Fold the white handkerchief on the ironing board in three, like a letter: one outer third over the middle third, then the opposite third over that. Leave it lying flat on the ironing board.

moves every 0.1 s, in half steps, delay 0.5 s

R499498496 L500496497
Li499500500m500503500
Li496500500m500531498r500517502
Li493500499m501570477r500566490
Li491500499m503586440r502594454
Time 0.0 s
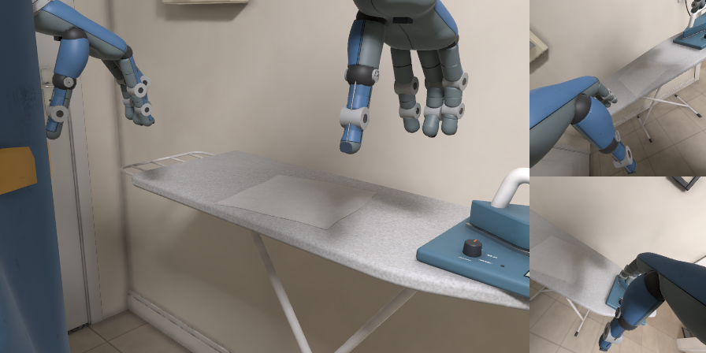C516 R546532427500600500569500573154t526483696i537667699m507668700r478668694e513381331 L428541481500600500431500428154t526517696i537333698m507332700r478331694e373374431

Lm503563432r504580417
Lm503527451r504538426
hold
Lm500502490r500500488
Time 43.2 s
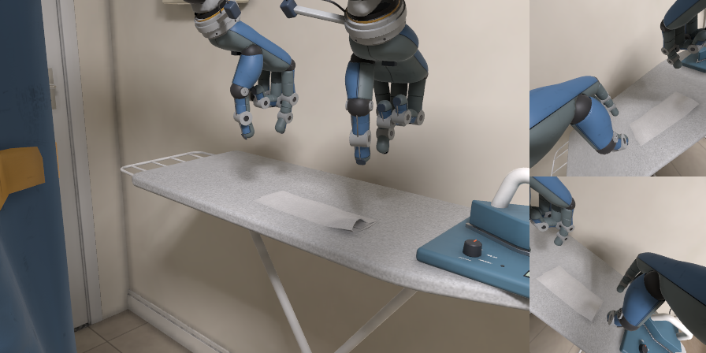C516 R550546464500600503558498581037t527531698i527618700m510570620r482565606e549421341 L500546511502600502422502438036t526468698i527382700m511430619r482435607e414398446

R453560492491500509500
R437594490488498511500
R442606494486500512500
R456608496486500512500
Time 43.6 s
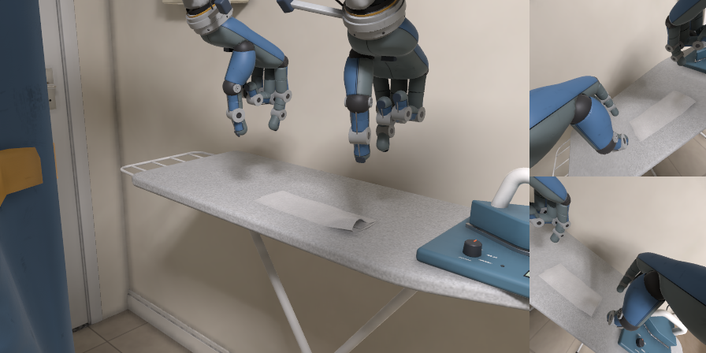C516 R550546463499600500558500581037t527531698i527618700m510570620r482565606e549422341 L500546511500600500422500438036t526468698i527382700m511430619r482435607e414398446

R471608496488500514500
R482588495
R492562496
R497536495
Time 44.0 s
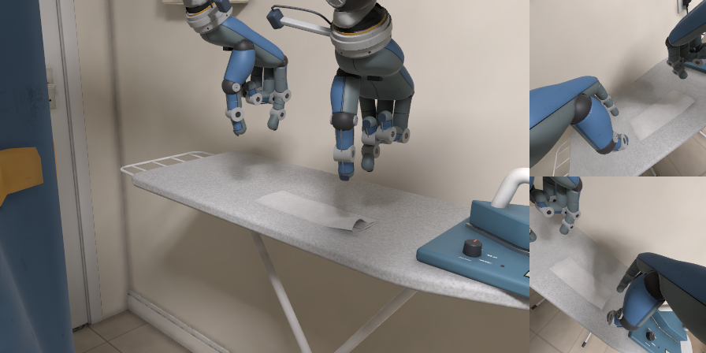C516 R541559462494600493558509581037t527531698i527618700m510570620r482565606e547430346 L499546511500600500422500438036t526468698i527382700m511430619r482435607e414398446

R498524494
R499516496
hold
R500490497
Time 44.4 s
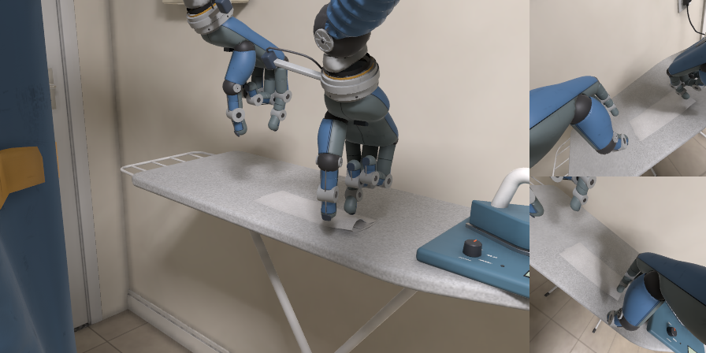C516 R537576462487598486557518580037t527531698i527618700m510570620r482565606e547443351 L499546511500600500422500438036t526468698i527382700m511430619r482435607e414398446

R499470496
R501440494505500497500
R504416495507500493500
R512400496509500491500
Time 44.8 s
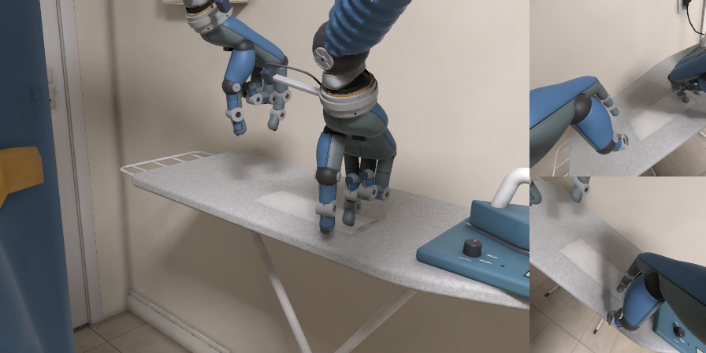C516 R537579462488598488557517581037t527531698i527618700m510570620r482565606e547445352 L499546511500600500422500438036t526468698i527382700m511430619r482435607e414398446

R519400496508500490500
R532402497509500491500
R540408499509500491500
R550414499509500491500
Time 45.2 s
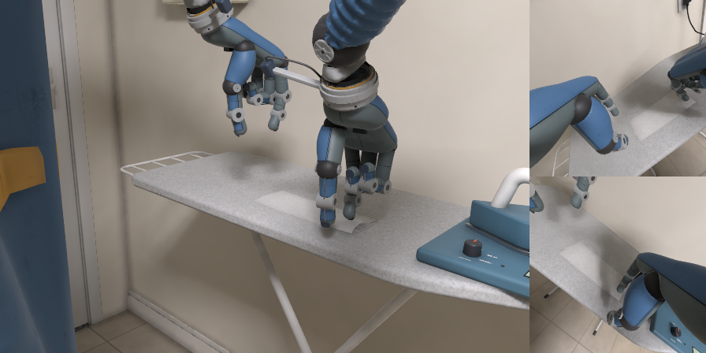C516 R537570462490599491557513581037t527531698i527618700m510570620r482565606e547439350 L499546511500600500422500438036t526468698i527382700m511430619r482435607e414398446

R556422500509500491500
R540446499505500494500
hold
R505492497
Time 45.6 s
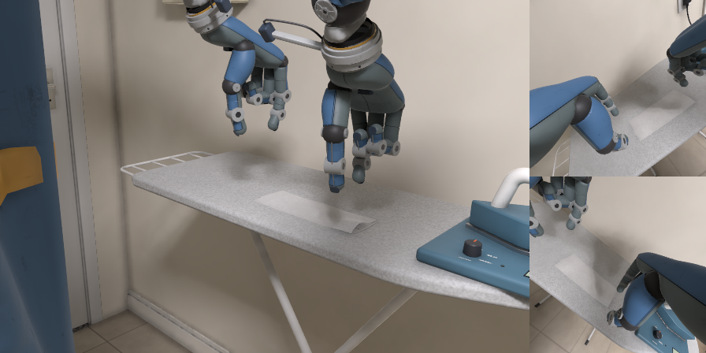C516 R542556462496600496558505581037t527531698i527618700m510570620r482565606e548427345 L499546511500600500422500438036t526468698i527382700m511430619r482435607e414398446

hold
hold
hold
hold
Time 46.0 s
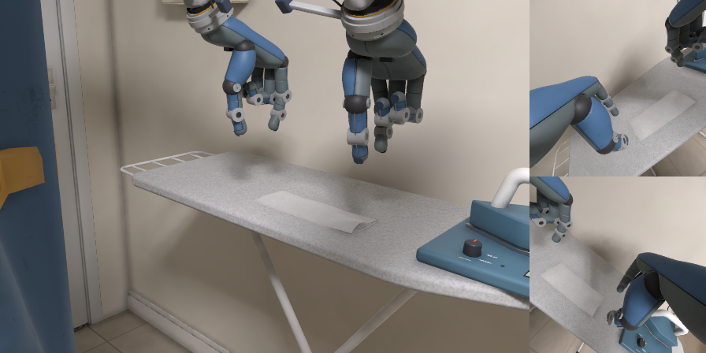C516 R549545463499600500558500582037t527531698i527618700m510570620r482565606e549421340 L499546511500600500422500438036t526468698i527382700m511430619r482435607e414398446

hold
hold
hold
hold
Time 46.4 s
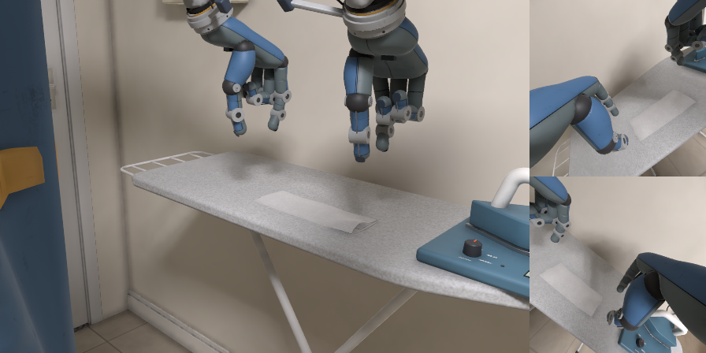C516 R550546463500600500558500582037t527531698i527618700m510570620r482565606e549422340 L499546511500600500422500438036t526468698i527382700m511430619r482435607e414398446

hold
hold
hold
hold
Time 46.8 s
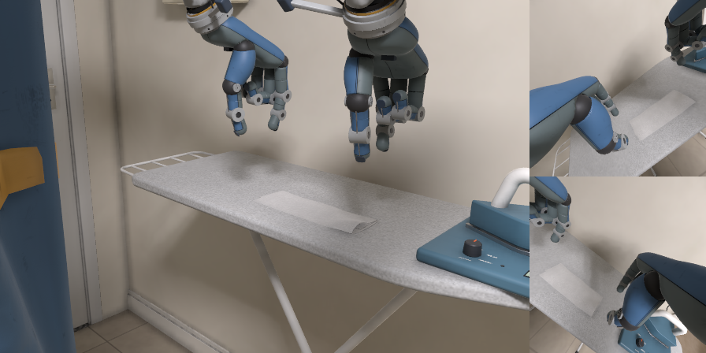C516 R550546463500600500558500582037t527531698i527618700m510570620r482565606e549422340 L499546511500600500422500438036t526468698i527382700m511430619r482435607e414398446

hold
hold
hold
hold
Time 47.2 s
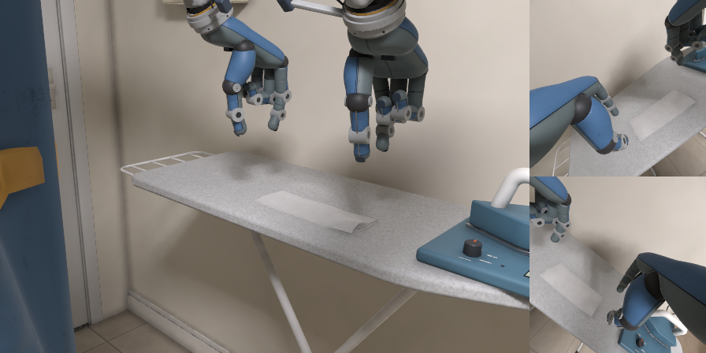C516 R550546463500600500558500582037t527531698i527618700m510570620r482565606e549422340 L499546511500600500422500438036t526468698i527382700m511430619r482435607e414398446

hold
hold
hold
hold
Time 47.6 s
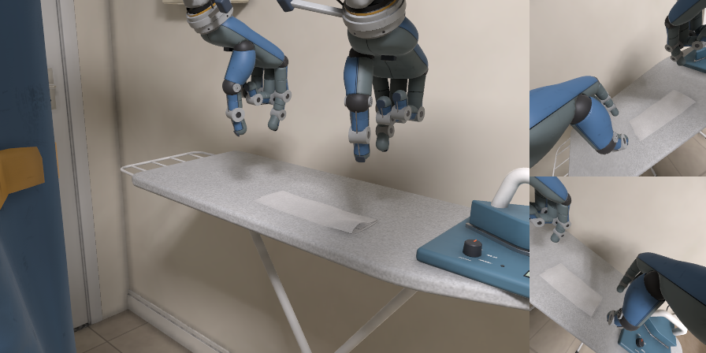C516 R550546463500600500558500582037t527531698i527618700m510570620r482565606e549422340 L499546511500600500422500438036t526468698i527382700m511430619r482435607e414398446

done
